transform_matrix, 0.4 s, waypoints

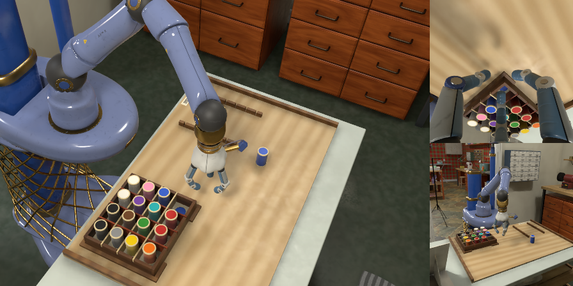R 543 -70 105, 3 1 -100, 28 -96 0, 44, tips 0 -30 147, 26 15 147, -26 15 147. Base. Camera 849 -806 1172, -25 61 -75, 90 43 6
matrix: 0.959 0.282 0.028 0.543 0.282 -0.959 0.010 -0.070 0.029 -0.002 -1.000 0.105; gripper: 0.044; thumb: 0.000 -0.030 0.147; index: 0.026 0.015 0.147; middle: -0.026 0.015 0.147
base: 0.000 0.000 0.000

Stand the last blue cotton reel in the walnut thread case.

matrix: 0.958 0.288 0.008 0.599 0.288 -0.958 0.003 0.072 0.009 0.000 -1.000 0.103; index: 0.025 0.015 0.147; middle: -0.025 0.015 0.147
